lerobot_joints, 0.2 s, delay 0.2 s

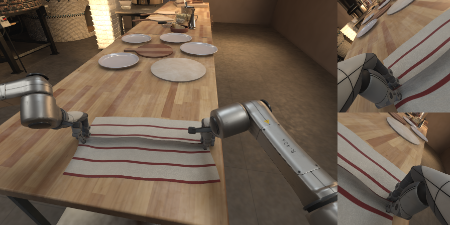R joints 41 62 -33 88 -121 62 -159, 684 -344 17, 0 0 -100, 99 11 0, 0, tips 16 38 135, 24 52 135, 6 54 136, -11 52 132. L joints 64 45 -60 103 -138 84 -107, 635 106 16, 0 0 -100, -99 -10 0, 0, tips 16 -38 134, 26 -53 135, 7 -55 135, -11 -51 132. Torso joints 724. Camera 215 -277 512, 78 12 -61, 16 -99 2
{"right_j1.pos": 40.8, "right_j2.pos": 62.0, "right_j3.pos": -32.8, "right_j4.pos": 88.2, "right_j5.pos": -120.8, "right_j6.pos": 62.0, "right_j7.pos": -158.9, "right_grip.pos": 0, "right_thumb_x.pos": 16.4, "right_thumb_y.pos": 38.3, "right_thumb_z.pos": 135.0, "right_index_x.pos": 24.4, "right_index_y.pos": 52.2, "right_index_z.pos": 135.1, "right_middle_x.pos": 6.4, "right_middle_y.pos": 53.9, "right_middle_z.pos": 135.7, "right_ring_x.pos": -11.1, "right_ring_y.pos": 51.8, "right_ring_z.pos": 131.8, "left_j1.pos": 64.1, "left_j2.pos": 45.3, "left_j3.pos": -59.9, "left_j4.pos": 103.0, "left_j5.pos": -138.1, "left_j6.pos": 83.7, "left_j7.pos": -106.8, "left_grip.pos": 0, "left_thumb_x.pos": 16.4, "left_thumb_y.pos": -37.9, "left_thumb_z.pos": 134.5, "left_index_x.pos": 25.6, "left_index_y.pos": -53.3, "left_index_z.pos": 135.2, "left_middle_x.pos": 6.8, "left_middle_y.pos": -54.8, "left_middle_z.pos": 135.3, "left_ring_x.pos": -11.0, "left_ring_y.pos": -51.2, "left_ring_z.pos": 131.6, "t1.pos": 723.9}

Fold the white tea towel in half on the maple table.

{"right_j1.pos": 42.0, "right_j2.pos": 62.3, "right_j3.pos": -33.4, "right_j4.pos": 88.5, "right_j5.pos": -121.1, "right_j6.pos": 64.0, "right_j7.pos": -158.1, "right_grip.pos": 0, "right_thumb_x.pos": 21.1, "right_thumb_y.pos": 76.2, "right_thumb_z.pos": 117.2, "right_index_x.pos": 19.4, "right_index_y.pos": 32.0, "right_index_z.pos": 125.4, "right_middle_x.pos": 5.3, "right_middle_y.pos": 43.0, "right_middle_z.pos": 129.8, "right_ring_x.pos": -11.1, "right_ring_y.pos": 51.3, "right_ring_z.pos": 131.6, "left_j1.pos": 64.8, "left_j2.pos": 45.3, "left_j3.pos": -60.0, "left_j4.pos": 102.9, "left_j5.pos": -137.1, "left_j6.pos": 84.2, "left_j7.pos": -107.5, "left_grip.pos": 0, "left_thumb_x.pos": 21.4, "left_thumb_y.pos": -74.9, "left_thumb_z.pos": 117.4, "left_index_x.pos": 20.5, "left_index_y.pos": -35.8, "left_index_z.pos": 126.3, "left_middle_x.pos": 5.6, "left_middle_y.pos": -43.5, "left_middle_z.pos": 129.3, "left_ring_x.pos": -11.1, "left_ring_y.pos": -51.1, "left_ring_z.pos": 131.6, "t1.pos": 723.3}
